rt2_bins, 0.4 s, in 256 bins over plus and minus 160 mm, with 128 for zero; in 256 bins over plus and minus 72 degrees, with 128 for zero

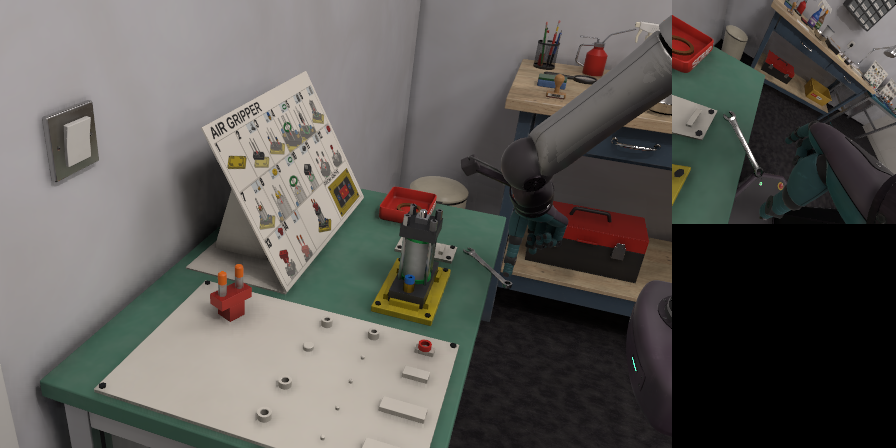R 327 -138 53, 0 2 -100, -32 -95 -2, 65, tips 15 -9 124, 15 99 125, 6 44 75, -10 40 66, -21 39 60. Base. Camera 344 881 588, 27 -85 -46, -94 -33 6

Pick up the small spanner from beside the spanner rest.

0 123 128 122 151 122 132 164 128 141 128 128 115 128 128 128 128 128 128 128 128 128 128 128 128 128
